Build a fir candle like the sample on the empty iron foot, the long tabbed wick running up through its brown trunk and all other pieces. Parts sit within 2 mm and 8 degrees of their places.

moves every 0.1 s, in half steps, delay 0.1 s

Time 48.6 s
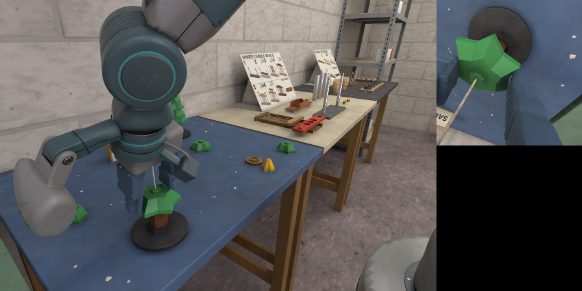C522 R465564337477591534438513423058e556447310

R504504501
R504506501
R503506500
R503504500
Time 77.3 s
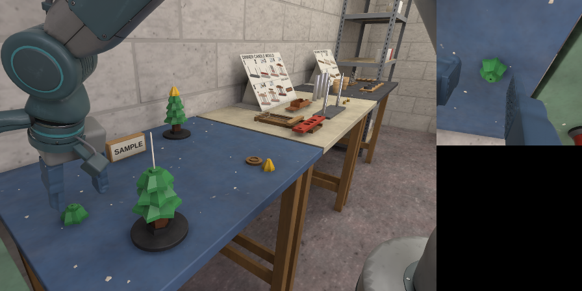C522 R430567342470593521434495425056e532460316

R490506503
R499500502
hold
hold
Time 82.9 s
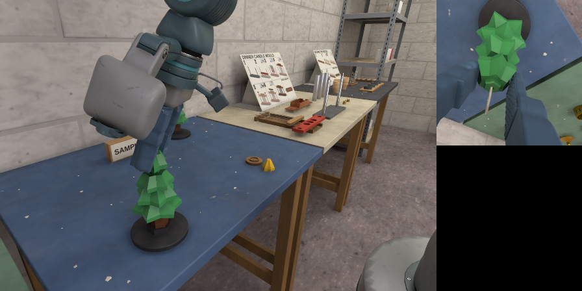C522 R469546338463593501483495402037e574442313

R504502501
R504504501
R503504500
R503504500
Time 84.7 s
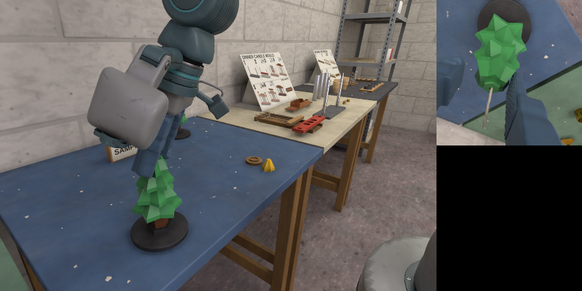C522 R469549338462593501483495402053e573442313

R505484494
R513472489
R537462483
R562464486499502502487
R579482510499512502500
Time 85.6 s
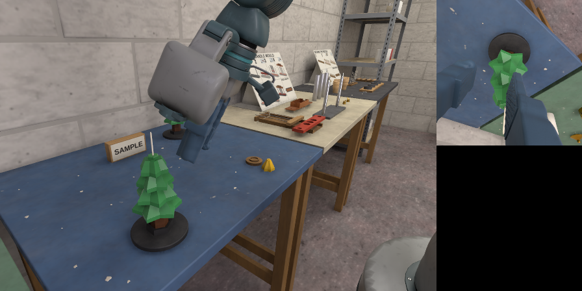C522 R490545344461592506466492406040e592441307

R558528567497538500500
R556528566498538499500
R555528567498538499500
R554528569497538500500
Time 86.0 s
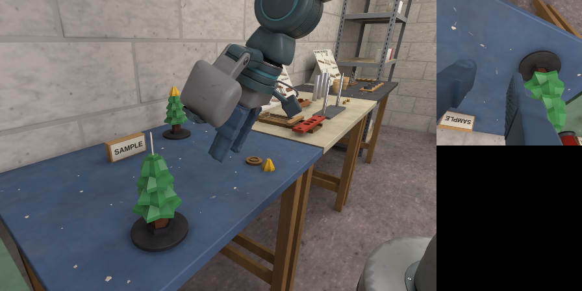C522 R501551358464592513443489419040e593441306

R553528570497538500500
R555526570500538500500
R555526570500538500500
R555526570497538500500
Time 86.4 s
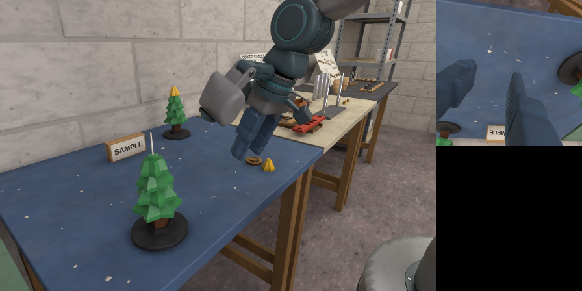C522 R512557372468592520423487437040e590441309

R554528572497538500500
R551530572498538499500
R551530569500536500500
R544526562500528500500
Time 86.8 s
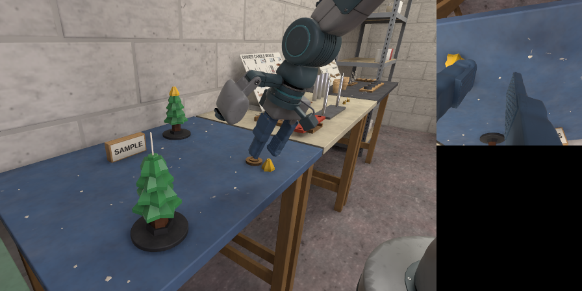C522 R523563387473593526409485461040e585441315

R540520551500518500500
R527514537501510498500
R518510523
R510504510
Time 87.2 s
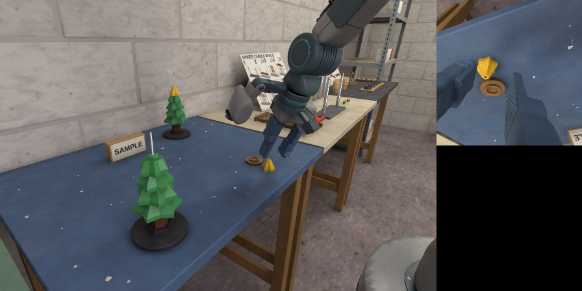C522 R530567397476593528405484472040e582442321

R505500504
hold
hold
hold
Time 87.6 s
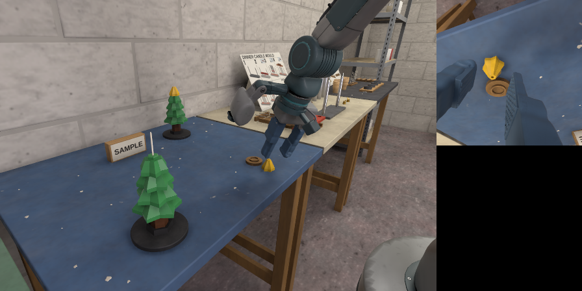C522 R531568398477593528405485472040e582442321

hold
R500498497
hold
R500498497
hold
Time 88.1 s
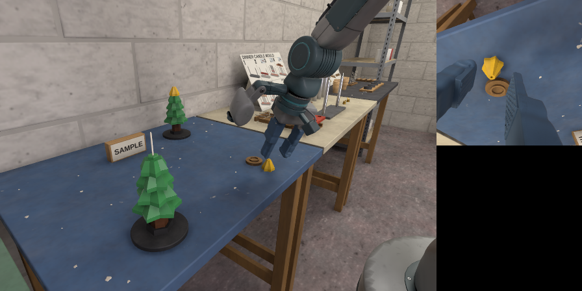C522 R530568398477593528405485472040e582442321

hold
R495520516
R492542534500498500500
R495550534
R500538520
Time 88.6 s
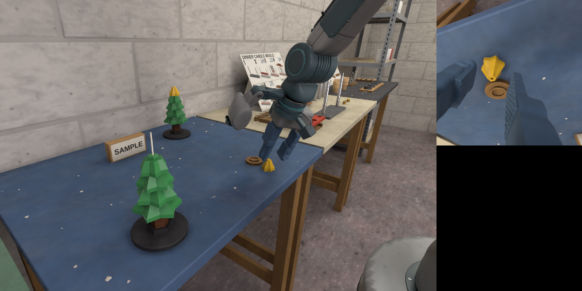C522 R529575403477593528406485471040e577444331

R503522510
R502514504
R502508501
R503504500500500500483
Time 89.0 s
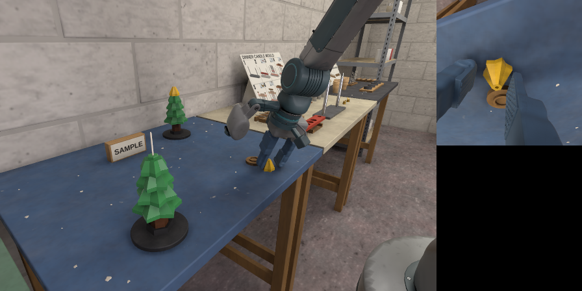C522 R529579405476593528406485471040e575445335

R503500500
hold
hold
hold
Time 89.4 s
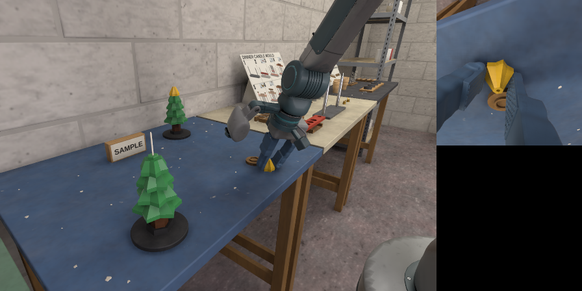C522 R530579405476593528406485471027e575445335

R501500498
hold
hold
hold
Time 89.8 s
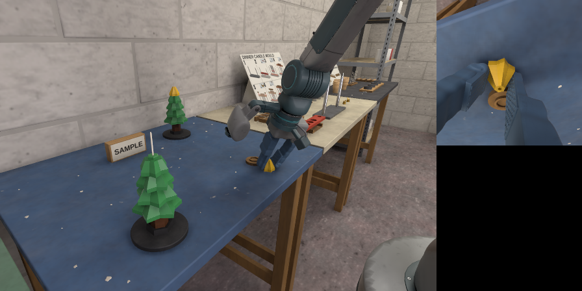C522 R530579405476593528406485471026e575445335

R496484495
R489466487
R473446473500496500500
R457434457502490501500
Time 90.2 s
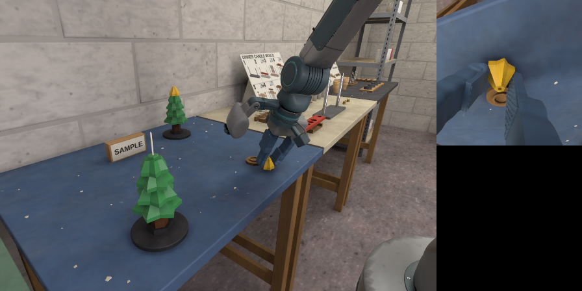C522 R527573402476593528406485470026e577444329

R446430446500484500500
R440430436499482502500
R437434434499480502500
R436436431499478502500
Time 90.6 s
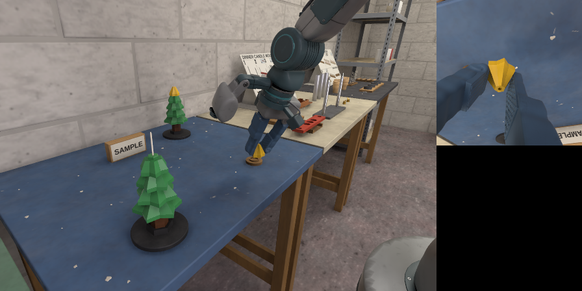C522 R516561392473593526409485461026e582441317

R433436432497478500500
R433438429497478500500
R432440431499478502500
R433442432499478502500
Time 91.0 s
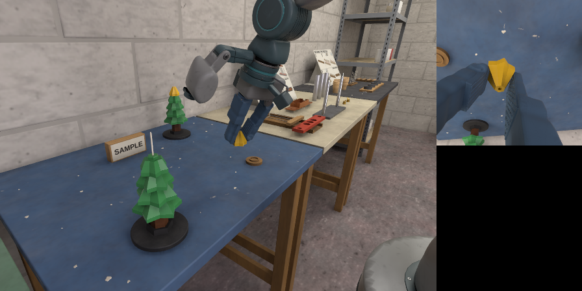C522 R503548377470593522416485447026e587441311

R432444431496478502500
R433446429496478502500
R431450428499478502500
R431454428499478502500
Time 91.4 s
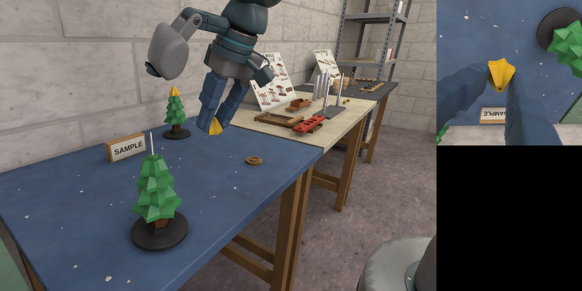C522 R489537363467593516425485435026e587441310

R429458428497478500500
R429464428496480502500
R439476438498484503500
R454486451499490502500
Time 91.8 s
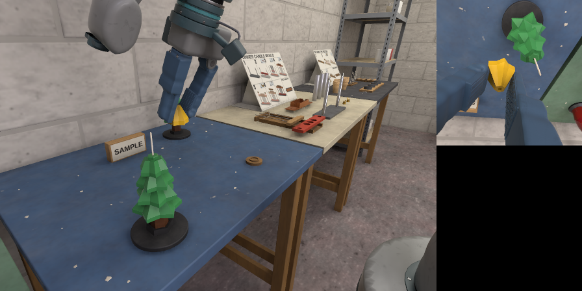C522 R474529348465593511435485425026e582441311

R469494468
R482496477
R492498487
hold
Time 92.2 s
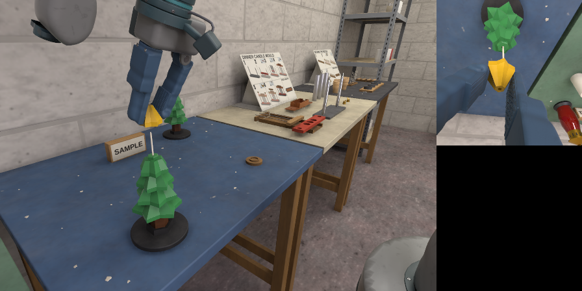C522 R468528342465593510437485424026e579441311

hold
hold
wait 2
R504496501
hold
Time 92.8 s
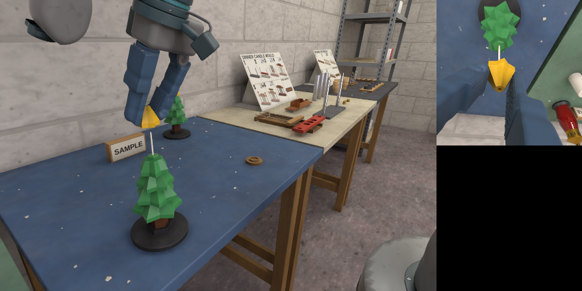C522 R467528341464593510437484424026e579441311

hold
hold
R504512498
R505528496
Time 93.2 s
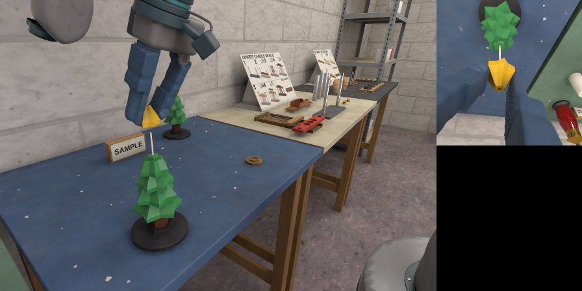C522 R468528342464593510437484424026e579441311

R504540498500500503500
R504542498
R504532498
R502522497
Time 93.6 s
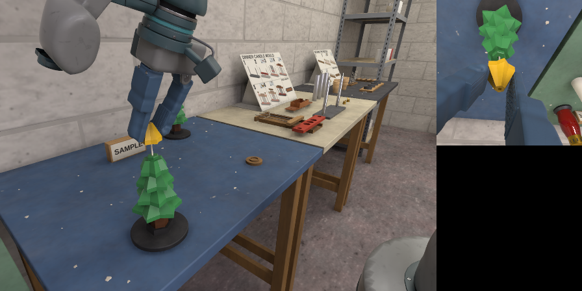C522 R468537341463593510438483424026e577442312

R504512498
R503506500
hold
hold
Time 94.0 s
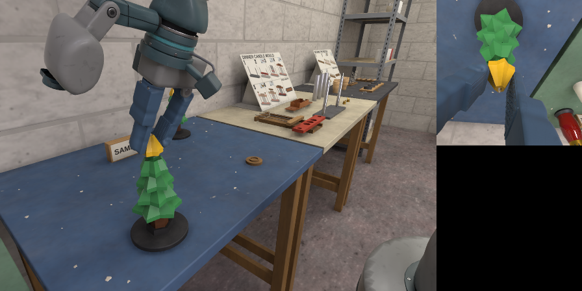C522 R468540341463593510438483424026e576442312

hold
R504498501
R503500502500498500500
R503502502
R503504500
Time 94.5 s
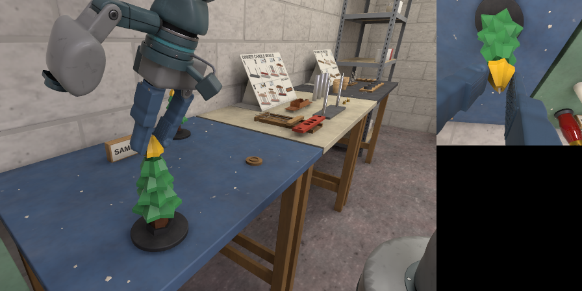C522 R468540341463593509438484423026e576442312

R503506500
R503506500
R503504500500502500500
R504504498
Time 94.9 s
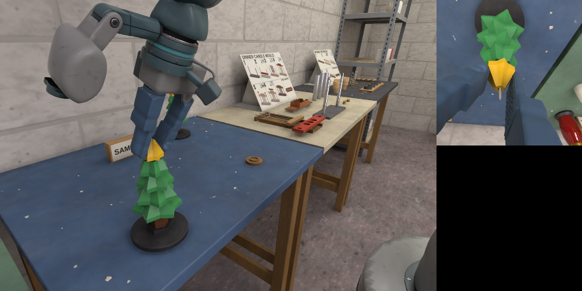C522 R468542341464593510438484423026e575442312

hold
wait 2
R503500500500500500514
hold
hold
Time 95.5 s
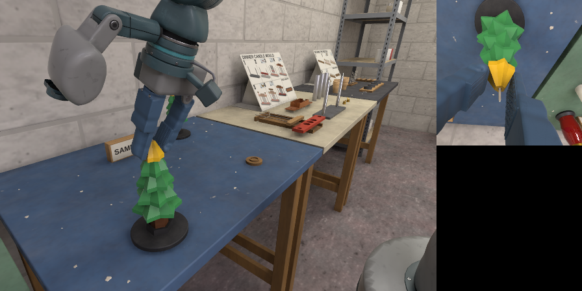C522 R468542341464593510438484424027e575442312

hold
hold
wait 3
R502482494
R504466488
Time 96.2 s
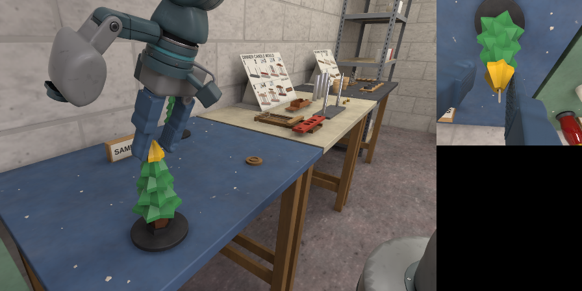C522 R468542341464593510438484424040e575442312

R519446474
R534434463
R553428452
R563432444
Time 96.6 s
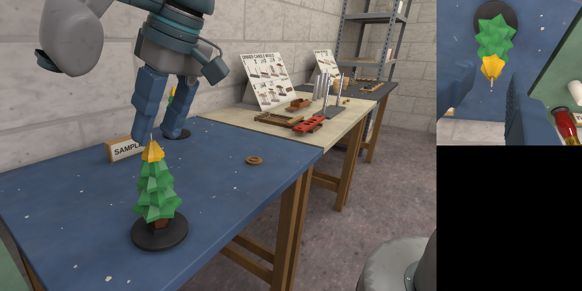C522 R473531335463592510438484424040e587441309

R559442449
R548454458
R528474476
hold
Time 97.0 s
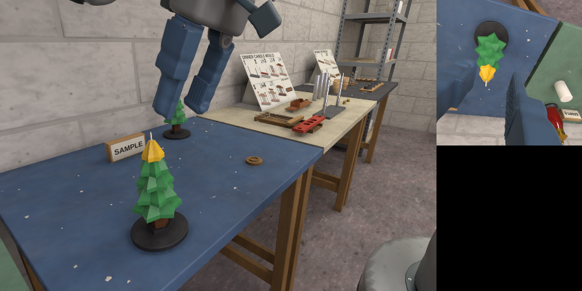C522 R484520325463592510438484424040e600441307

hold
hold
hold
hold
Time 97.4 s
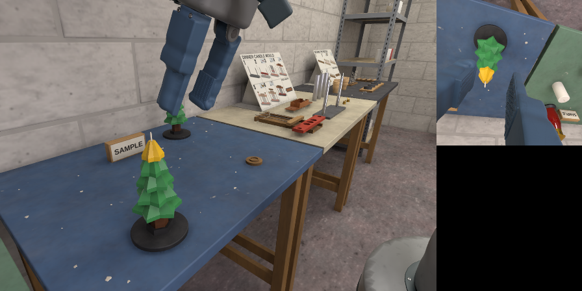C522 R484520325464593510438484424040e600441307

hold
hold
hold
hold
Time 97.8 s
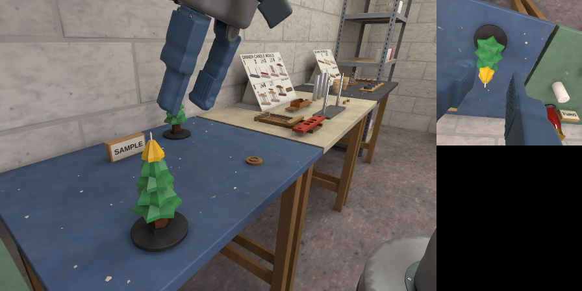C522 R484520325464593510438484424040e600441307

hold
hold
hold
hold
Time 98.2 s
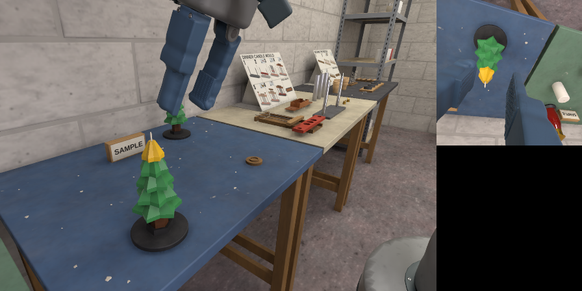C522 R484520325464593510438484424040e600441307

done
